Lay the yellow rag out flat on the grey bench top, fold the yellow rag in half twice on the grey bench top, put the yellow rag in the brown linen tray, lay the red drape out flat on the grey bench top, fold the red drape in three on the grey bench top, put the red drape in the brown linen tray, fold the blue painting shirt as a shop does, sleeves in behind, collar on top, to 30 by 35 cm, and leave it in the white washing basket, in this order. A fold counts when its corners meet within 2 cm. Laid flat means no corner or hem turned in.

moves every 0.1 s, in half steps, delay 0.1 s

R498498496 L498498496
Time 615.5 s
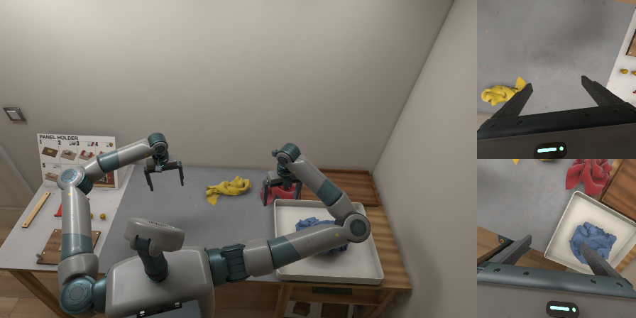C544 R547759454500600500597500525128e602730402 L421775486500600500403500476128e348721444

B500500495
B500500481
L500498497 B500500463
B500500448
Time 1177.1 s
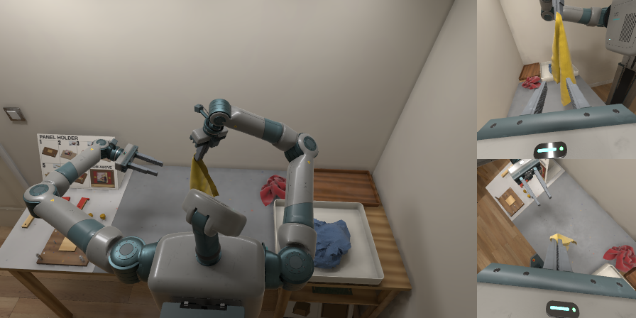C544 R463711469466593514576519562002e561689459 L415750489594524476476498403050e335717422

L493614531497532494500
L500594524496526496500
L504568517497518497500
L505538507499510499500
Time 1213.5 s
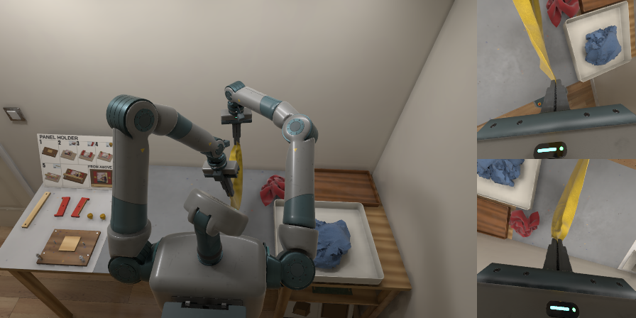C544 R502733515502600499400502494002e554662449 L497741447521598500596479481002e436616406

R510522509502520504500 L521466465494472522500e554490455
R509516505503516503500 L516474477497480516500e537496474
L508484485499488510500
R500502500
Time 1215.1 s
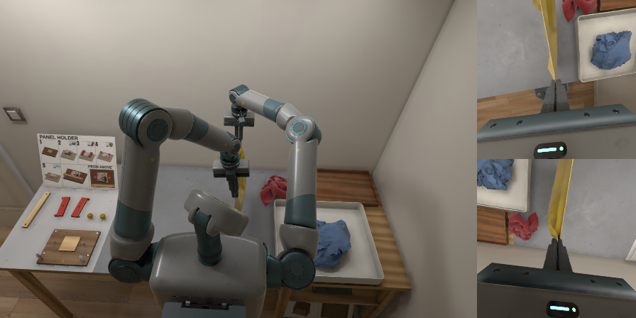C544 R503737517500600500400500504002e556663450 L500737443510599499599490495002e444614399

hold
hold
hold
hold
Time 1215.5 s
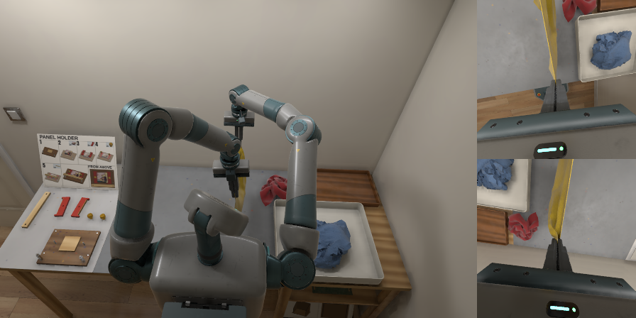C544 R503737517500600500400500504002e556663450 L500737443510599499599490495002e444614399

hold
hold
hold
hold
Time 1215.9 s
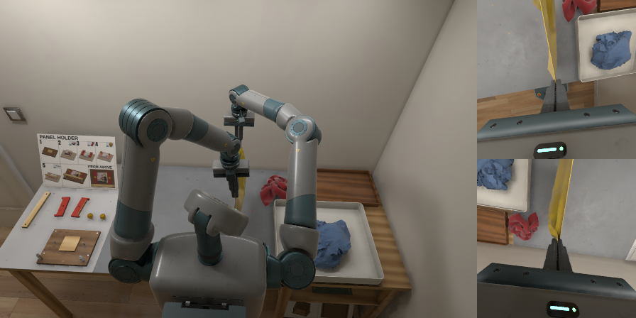C544 R503737517500600500400500504002e556663450 L500737443510599499599490495002e444614399

hold
hold
hold
hold
R500498497500500503500 L482500499501506501500e475504518
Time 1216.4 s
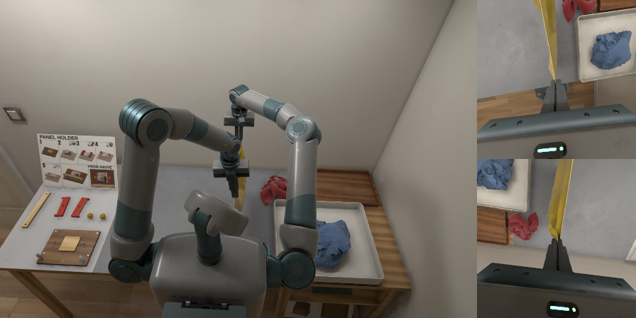C544 R503737517500600500400500504002e556663450 L500737443510599499599490495002e444614399

R500498497500500506500 L463502505503512500500e449504532
R498498496500500508500 L434502513504524501500e410508548
R496498496501500511500 L412502523506532500500e382512558
R493500493502502513500 L398504529507540501500e366520562
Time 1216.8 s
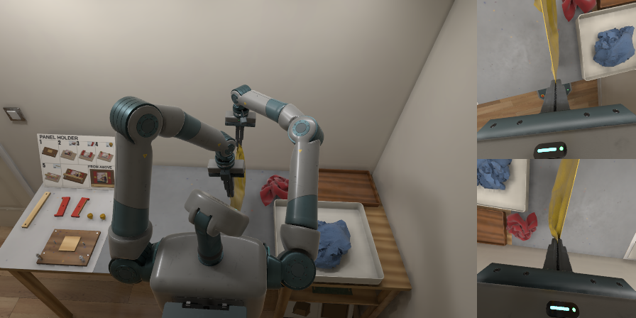C544 R503737516496600500400496504002e559663449 L492737445510599500598490484002e432615405

R494500492501502514500 L394504531509542502500e358530561
R495500487501500514500 L397502533510544504500e354540559
R496500486499500516500 L398500535510544504500e350552558
R496498486498500514500 L400500539510544504500e346564557
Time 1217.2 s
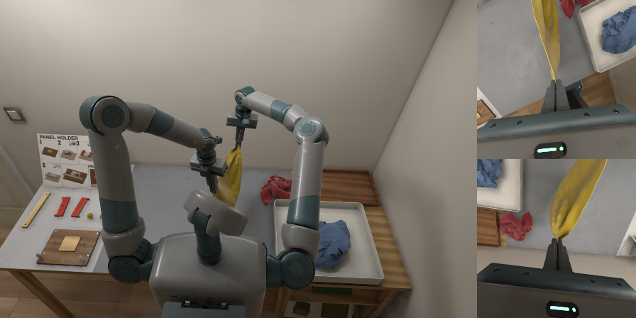C544 R503737516489599501401489504002e563664449 L477738450510599502593492463002e415618412

R495498487498500514500 L399500543510544504500e345578554
R492498485495500512500 L400500544509544505500e349590550
R491500481492500512500 L399498546509544505500e355598544
R490500478486498512500 L403500547507544504500e363606538
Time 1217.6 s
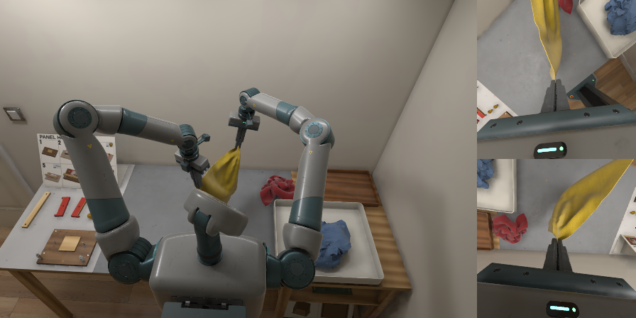C544 R501737513481598499402481505002e569665448 L459738458509599505579496438002e383634422

R493498475484498512500 L405500548507544504500e374608529
R493500472481498512500 L409500550509544505500
R490500469482498511500 L412498552509544505500
R487502467485500511500 L422498553507544507500
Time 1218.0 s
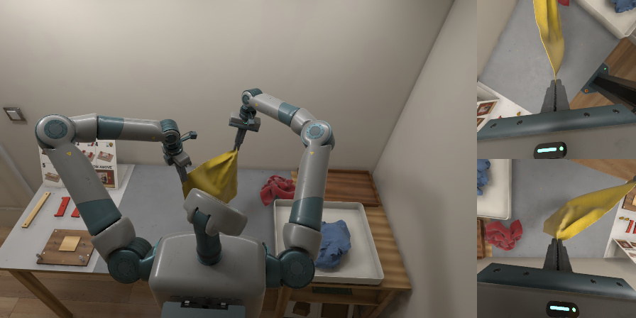C544 R500737510475596489403475506002e570669449 L443738467509599507561500421002e364649424

R486500465489500512500 L429500554507544507500
R485500462497500516500 L433502556507544507500
R485500462502502518500 L436502558507544507500
R484500461507502520500 L439500561507544507500
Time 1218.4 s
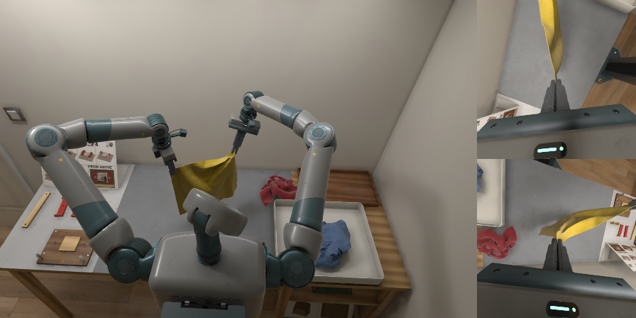C544 R497738504468594486405469507002e575670449 L432738476508599509539505408002e357657424

R481500458511504521500 L445498564509544508500
R478498456514504521500 L451498566509544508500e489528512
R477496454517504520500 L455500567509544508500
R475496453519504517500 L462500568507544507500
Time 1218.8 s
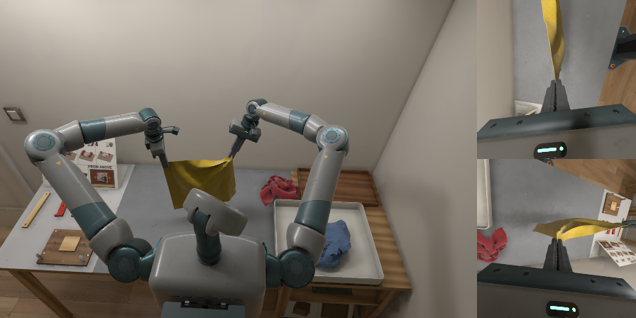C544 R493738498458590494409458506002e585669444 L423738487506599511515510402002e354662425

R475498456518504516500 L469500564507542507500
R481500467 L480498546506530505500
R491498481507502507500
hold
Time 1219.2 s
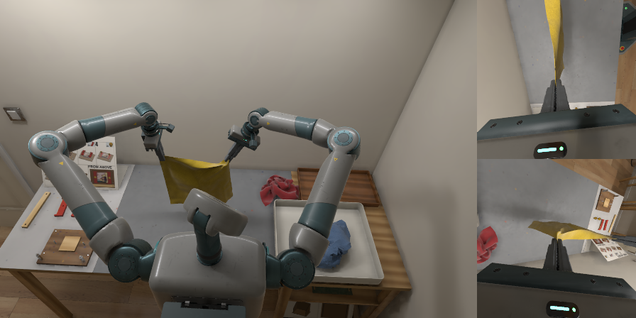C544 R490738493452588502413452504002e590668441 L419739496506599513496513401002e354665428

hold
hold
hold
hold
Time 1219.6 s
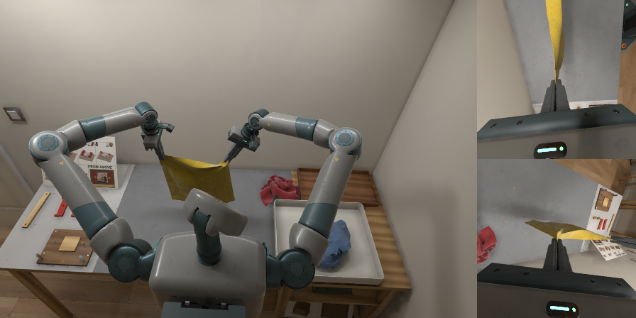C544 R490738492451587502413451504002e591668440 L419739496506599513496513401002e354665428

Re500518508
Re508538515 L503498497500502500500
Re512556519
Re512566522
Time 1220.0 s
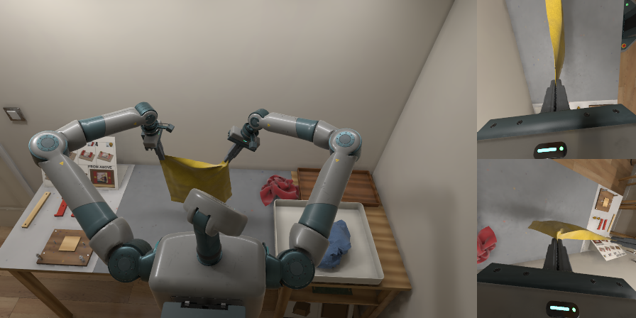C544 R490738492451587502413451504002e592672442 L419738496506599513495513401002e354665428

Re511570524 Le506496503
Re510572522
Re507572522 L500498497
R494500489506502503500e509556514 L496500513501510501500
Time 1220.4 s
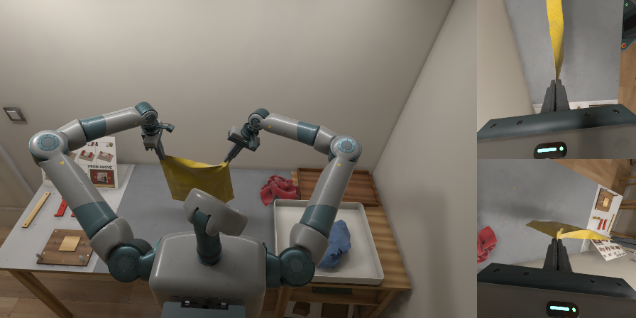C544 R490738492451587502413451504002e594682445 L419739496506599513495513401002e354664428

R483500477513502504500 L489504536504524504500
R470498465520504508500 L487506556505536507500
R463498458524506509500 L485508564506542508500
R460498455527506509500 L488506567506544508500
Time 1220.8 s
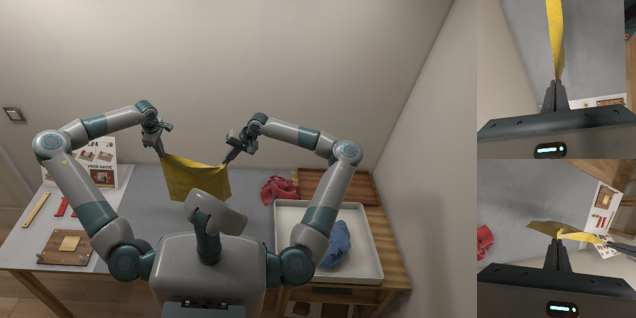C544 R486738488449585511414449502002e597685444 L417740504506599514479515403002e356666431

R458498454529508507500 L489506566509544508500
R455496457530508506500 L492502563509544508500
R453498457530508506500 L496500558509544508500
R450498460530506503500 L500498557508544510500
